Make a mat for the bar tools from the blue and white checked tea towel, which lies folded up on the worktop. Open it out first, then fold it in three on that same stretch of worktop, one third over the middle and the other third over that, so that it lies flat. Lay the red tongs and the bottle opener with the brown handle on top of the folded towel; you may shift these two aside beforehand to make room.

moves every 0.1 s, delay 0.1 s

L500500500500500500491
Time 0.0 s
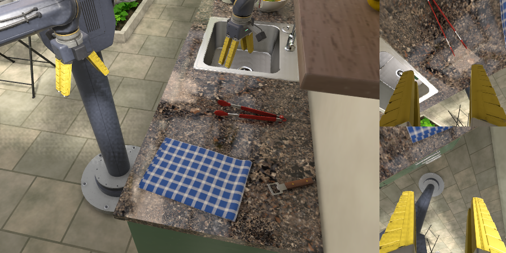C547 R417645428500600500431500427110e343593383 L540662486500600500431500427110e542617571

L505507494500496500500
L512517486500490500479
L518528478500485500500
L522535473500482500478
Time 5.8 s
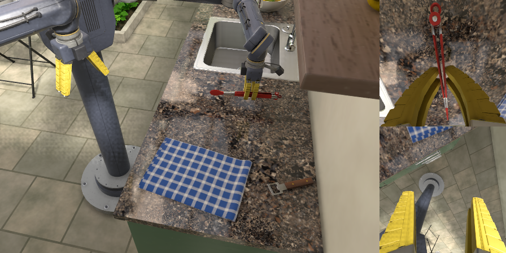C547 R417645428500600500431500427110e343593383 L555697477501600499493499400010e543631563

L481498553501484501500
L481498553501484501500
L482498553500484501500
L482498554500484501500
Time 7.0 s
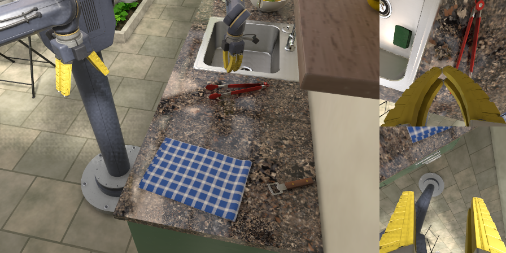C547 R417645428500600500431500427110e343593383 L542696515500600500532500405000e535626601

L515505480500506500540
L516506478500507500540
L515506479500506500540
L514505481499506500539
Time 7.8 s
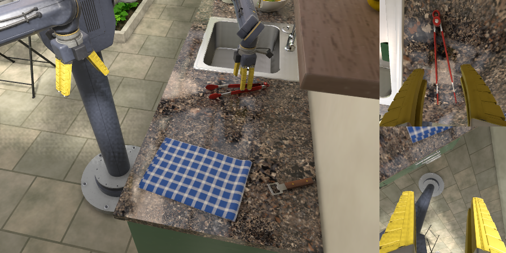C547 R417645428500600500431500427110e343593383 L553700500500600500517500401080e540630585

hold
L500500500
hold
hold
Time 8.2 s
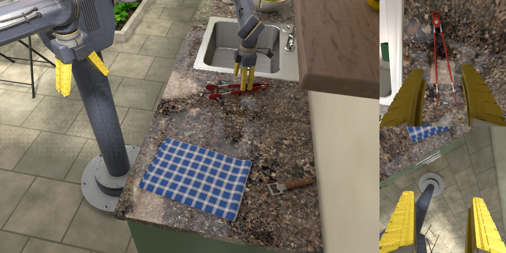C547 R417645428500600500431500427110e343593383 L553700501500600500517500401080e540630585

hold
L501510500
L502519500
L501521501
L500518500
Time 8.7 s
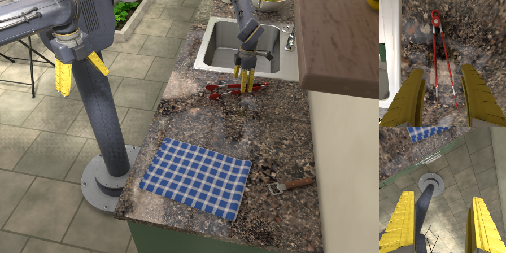C547 R417645428500600500431500427110e343593383 L553704501500600500517500402080e540631585

L500515500
L501512500
L500507500
hold
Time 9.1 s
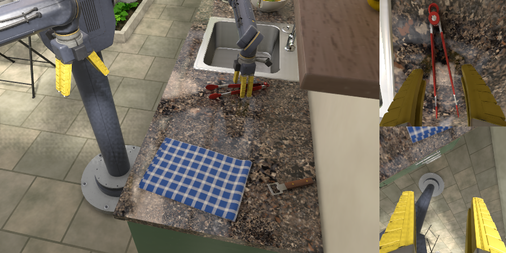C547 R417645428500600500431500427110e343593383 L553710501500600500517500402080e540634584

hold
hold
L500500500500500500460
L500500500500500500460
L500500500500500500460
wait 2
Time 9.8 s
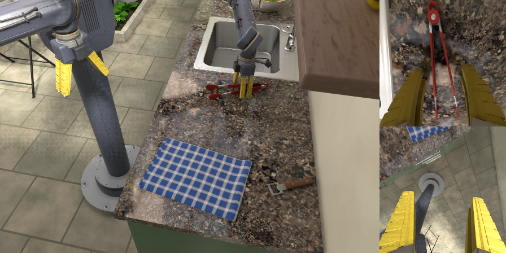C547 R417645428500600500431500427110e343593383 L553711501500600500517500402080e540634584

L500500500500500500460
L500500500500500500460
L500500500500500500460
L500500500500500500490
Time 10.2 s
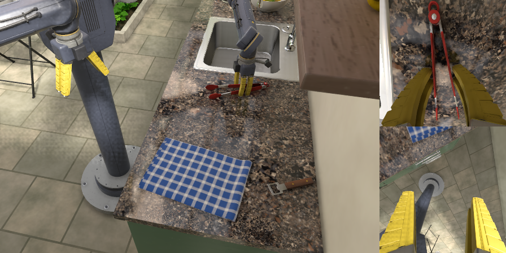C547 R417645428500600500431500427110e343593383 L553711501500600500517500402042e540634584

L500500500500500500490
L500500500500500500490
L500499500500500500490
L500499500500500500490
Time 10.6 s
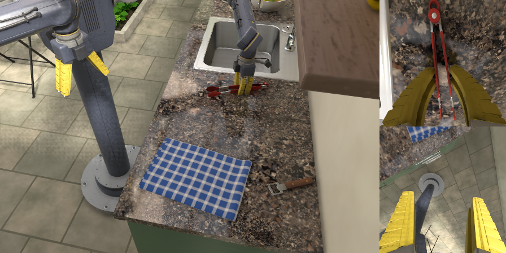C547 R417645428500600500431500427110e343593383 L553711501500600500517500402034e540634584

L500499500500500500490
L500500500500500500490
L500500500500500500491
L500500500500500500490
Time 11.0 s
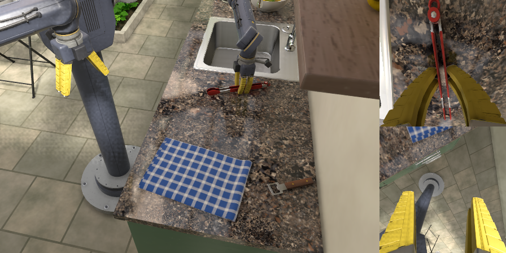C547 R417645428500600500431500427110e343593383 L553711501500600500517500402022e540634584

L500499500500500500490
L500499500500500500490
L500500500500500500490
L500500500500500500490
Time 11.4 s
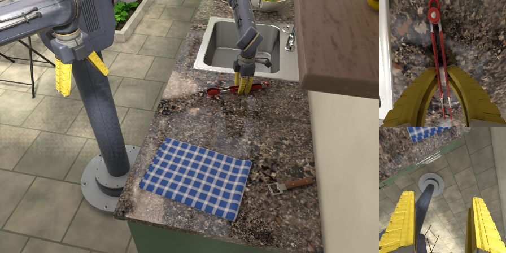C547 R417645428500600500431500427110e343593383 L553711501500600500517500402020e540634584

L500500500500500500492
L500499500500500500494
L500500500500500500492
L500500500500500500494
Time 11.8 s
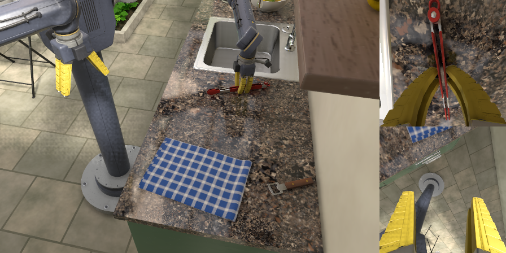C547 R417645428500600500431500427110e343593383 L553711501500600500517500402012e540634584

L500500500500500500495
L500499500500500500495
L500499500500500500495
L500500500500500500495
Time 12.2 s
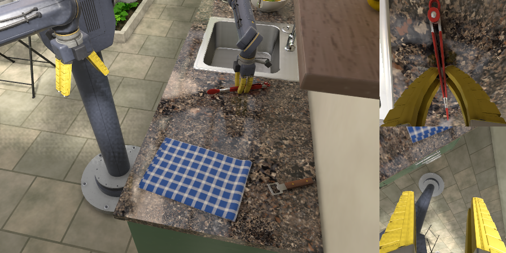C547 R417645428500600500431500427110e343593383 L553711501500600500517500402010e540634584

hold
hold
hold
hold
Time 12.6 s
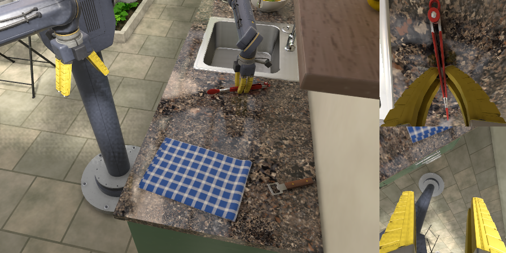C547 R417645428500600500431500427110e343593383 L553711501500600500517500402010e540634584

hold
L500491500
L499483501
L496479506500499500500
L492480512500497500500
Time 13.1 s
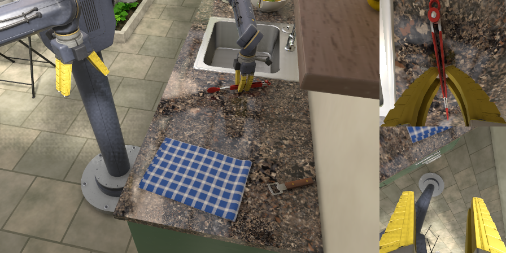C547 R417645428500600500431500427110e343593383 L553707501500600500517500401010e540633585

L486484522500494500500
L479491532500492501500
L477496538500491501500
L476499539501490501500
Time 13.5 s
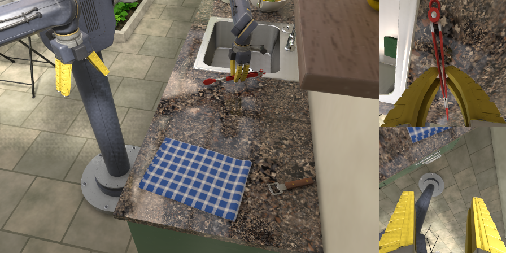C547 R417645428500600500431500427110e343593383 L547701510501600499525499403010e537629595

L476500538501490501500
L476500538500491501500
L476500538500491501500
L476499538500491501500
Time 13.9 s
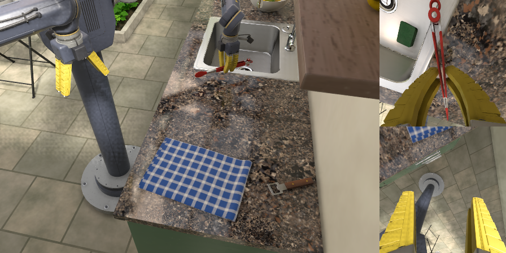C547 R417645428500600500431500427110e343593383 L537701526501600500539499408010e530626611

L476499538500490501500
L476500538501490501500
L478500539501490501500e474492535
L480500540500490501500
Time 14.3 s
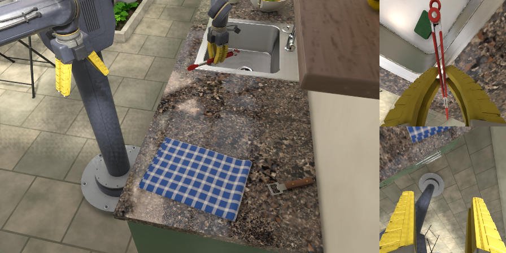C547 R416645428500600500431500427110e343593383 L526701543500600500552500414010e521622627

L482500541500489500500
L484501542500487500500
L488501542500487500500e461489535
L490501544500487501500e458490533
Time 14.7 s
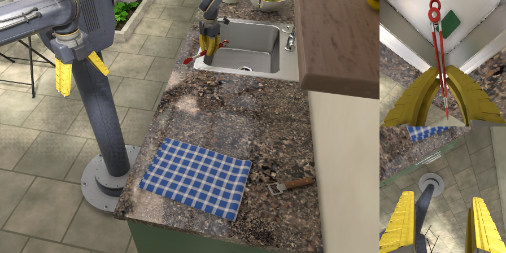C547 R417645428500600500431500427110e343593383 L518701560501600500566499425010e506617642

L490501544500486501500e457490531
L490502544501486500500e455490528
L490501544501486500500e454491526
L490501544500486500500e452491523
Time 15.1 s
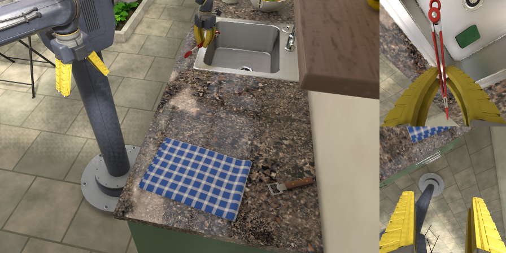C547 R416645428500600500431500427110e343593383 L513702579500600500580500440010e487613656

L491501544500486500500e451491521
L491502544500486500500e452493518
L490502543500486500500e453494515
L490502543501486500500e454495512
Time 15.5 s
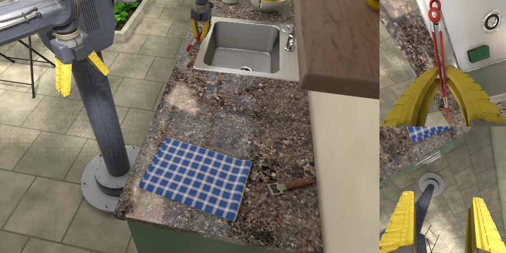C547 R417645428500600500431500427110e343593383 L509702598500600500591500458010e466609665

L491503541501487500500e459497509
L492506537500489500500e469491505
L494510527500492500500e485486501
L497513515500495500500e500488498
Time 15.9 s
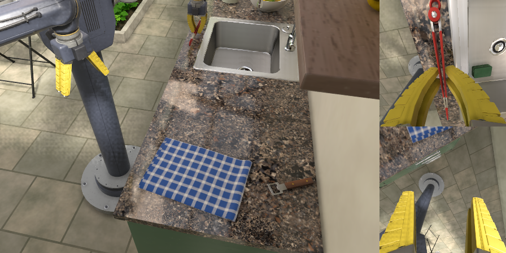C547 R417645428500600500431500427110e343593383 L505704616500600500597500476010e448607669

L499514506e508493498
L500512502e509498498
L500507500e506499499
hold
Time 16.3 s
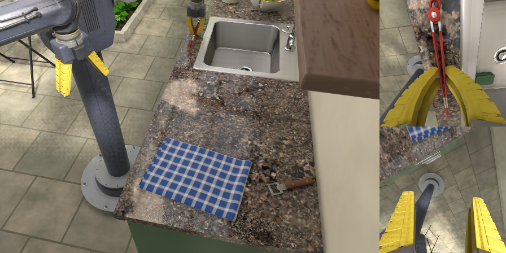C547 R416645428500600500431500427110e343593383 L504710620500600500598500480010e450604668

hold
hold
L500500500500500500537
hold
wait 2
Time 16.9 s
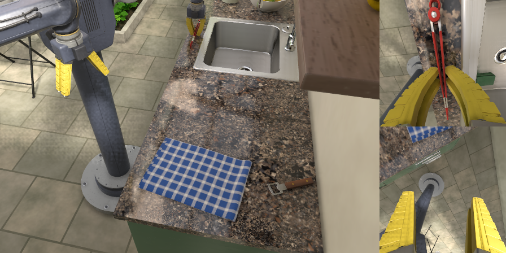C547 R417645428500600500431500427110e343593383 L504711620500600500598500480010e451604668

hold
hold
hold
hold
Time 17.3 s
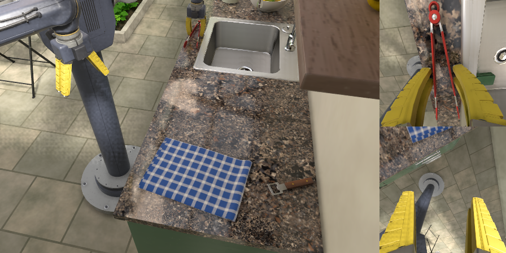C547 R417645428500600500431500427110e343593383 L504711620500600500598500480046e451604668

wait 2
L500498500500500500519
L500497500500500500521
L500496500
R501501500 L500495500
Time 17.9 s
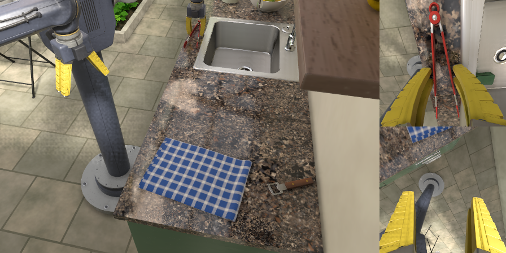C547 R417645428500600500431500427110e343593383 L504710620500600500598500480046e451603668

R504504499500502500500 L499488500
R508507498500505500495 L500480499e493486498
R512511497500507500500 L501473498e493482497
R517514497500509500488 L503470494500502500497e497479496
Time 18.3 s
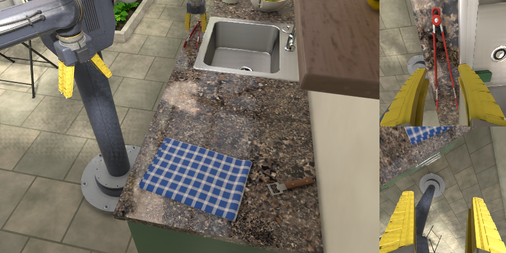C547 R419647427500600500428500431110e345594383 L504703619500600500598500480068e449599667

R523518496500512500500 L507473480500508500500e512482493
R527520495500514500481 L513478465500513500500e529489491
R529521494500515500500 L518485452500518500500e546497488
R530521494500516499488 L520490445500521500492e557504485
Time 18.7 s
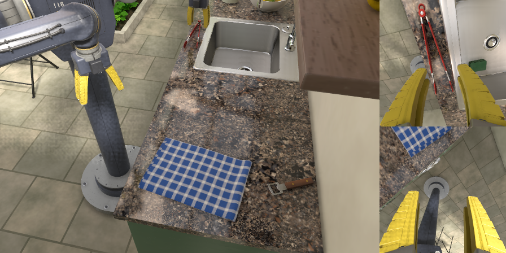C547 R428653426499600500418500443096e353599383 L507693611500600500595500470066e454592664

R531521493499517499500 L521493442500522501500e561509481
R532521493499517499492 L521494441499521500495e561513477
R531521494500517499500 L521494442499521500500e559516474
R531522494500517499491 L521493442499522500495e558519471
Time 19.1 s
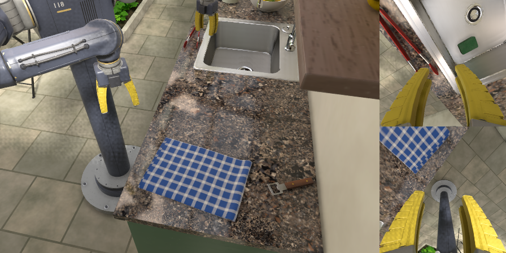C547 R443664423500600500405500468078e365606384 L517689584500600500579500439055e479595656

R531523494499517499500 L520494442500522500500e556523467
R530524494499516500493 L516495441500522500496e554527464
R528523494500515499500 L507496440499522500500e550531461
R526523495500514499495 L498498439499523500496e548535457
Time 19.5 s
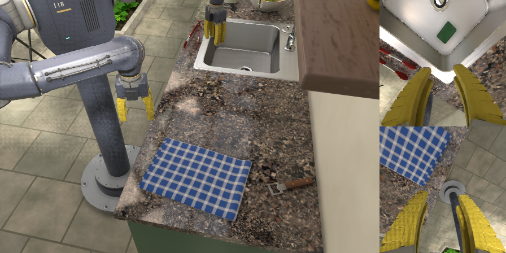C547 R456674421499600500400499492065e376614386 L525686559500600500555500416048e504604642

R522523495499512499500 L490501440500523500500
R520522496499511499495 L485502441500522500497
R519522496500510499500 L482502442499522500500
R519523496500510499495 L481502442499522500496
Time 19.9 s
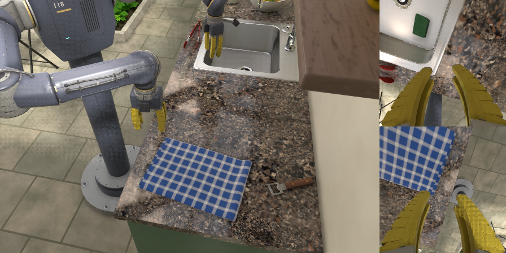C547 R465683419499600500401499511057e384622389 L521686533500600500523500403044e524621622

R519523496500510499500 L481503441500523500500
R519523496499510499495 L481503441500523500496
R519523497499510499500 L481502441500522500500
R518522497500510499496 L481502443499521500497
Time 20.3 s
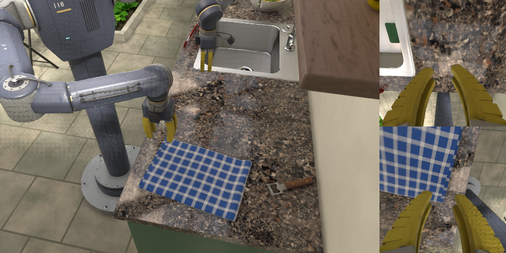C547 R474694417500600500403500526049e390629393 L513687508500600500489500401038e537637593

R516520496500509500500 L483502449499519500500
R513516497499507500500 L486501459500516500500
R508509499499504499500 L493501477500510499500
R502503500 L498500492
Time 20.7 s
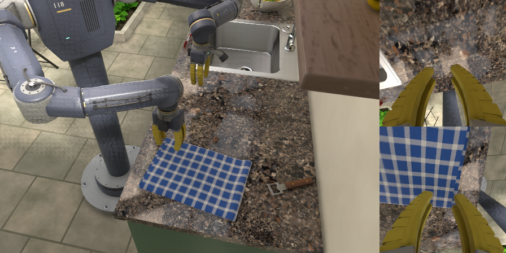C547 R480702416499600500407499537046e396635397 L506688487500600501463501407036e541644566

L500500500499500500500
hold
R500502499
R501508498e500509502
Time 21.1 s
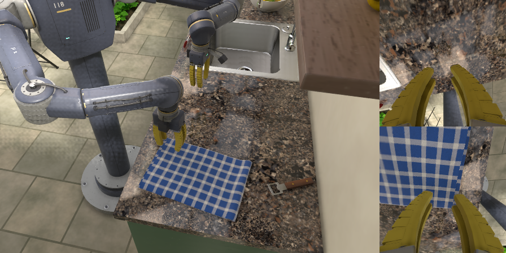C547 R480702416500600500407500538046e396636397 L506688487500600500462500407036e541645564

R502515497
R502518498
R501516499
R501512499
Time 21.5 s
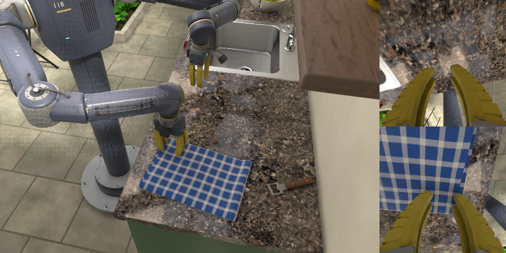C547 R481708415500600500407500538046e397640398 L506688487500600500462500407036e541645564

R500508499
hold
hold
hold
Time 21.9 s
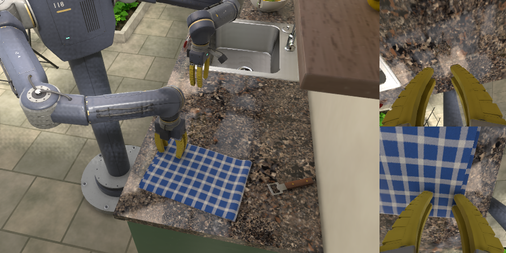C547 R481710415500600500407500538046e397642399 L506688487500600500462500407036e541645564

R500502500
hold
hold
R500502500500500500490
R500502500500500500490
R500502500500500500490
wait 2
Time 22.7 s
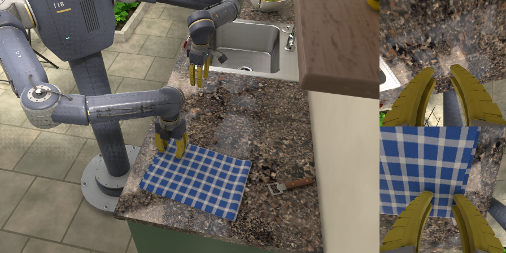C547 R481710415500600500407499538042e397642399 L506688487500600500463500407036e541645564

R500502500500500499496
hold
hold
hold
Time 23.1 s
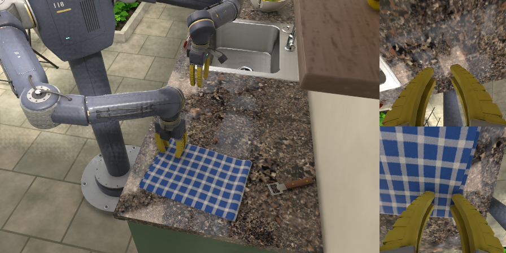C547 R481710415500600500407500538036e397642399 L506688487500600500462500407036e541645564

hold
R500502499500500500490
R500502499500500500490
R500502500500500500494
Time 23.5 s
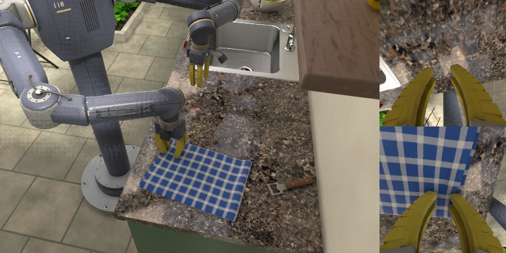C547 R481711415500600500407500538027e397642399 L506688487500600500463500407036e541645564

hold
R500501500499500500490
R500501500499500500490
R500501500500500500493
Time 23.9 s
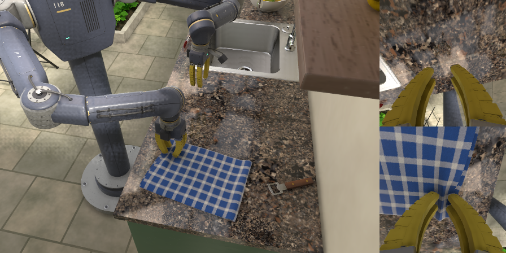C547 R481711415500600500407500538016e397642399 L506688487500600500463500407036e541645564

hold
hold
hold
hold
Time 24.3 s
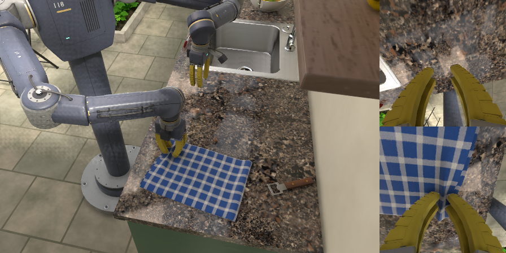C547 R481711415500600500407500538012e397642399 L506688487500600500463500407036e541645564

hold
R500500500500500500494
R500500500500500500494
hold
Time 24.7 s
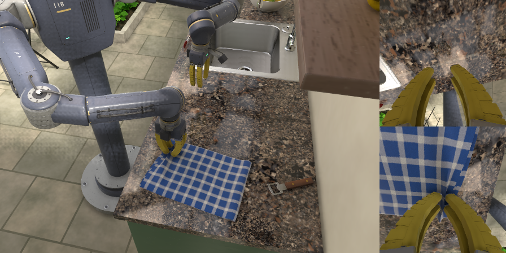C547 R481711415500600500407500538005e397642399 L506688487500600500463500407036e541645564

hold
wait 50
R502491499
R504481498
R505476498
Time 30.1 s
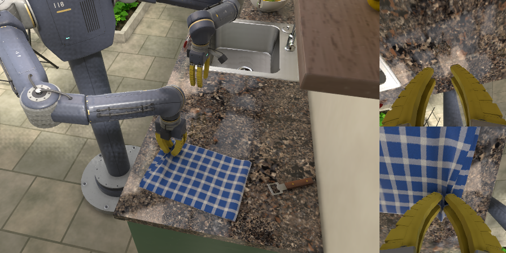C547 R482708415500600500407500538005e397641399 L506688487500600500463500407036e541645564

R505479498
R504486498
hold
hold
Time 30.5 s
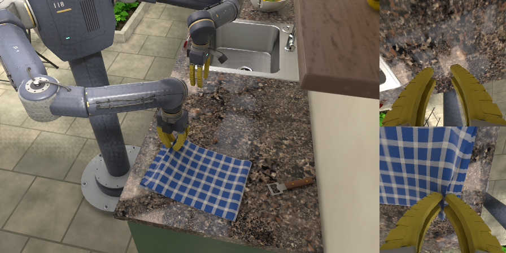C547 R483701414500600500407500538005e399635399 L506688487500600500463500407036e541645564

hold
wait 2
R501509499
R503518499
R504522499
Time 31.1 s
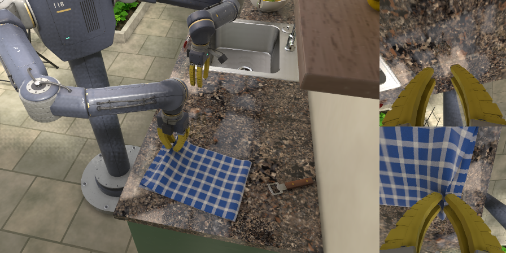C547 R484703414500600500407500538005e399636399 L506688487500600500463500407036e541645564

R505520498e503516505
R503512499
hold
R500500500
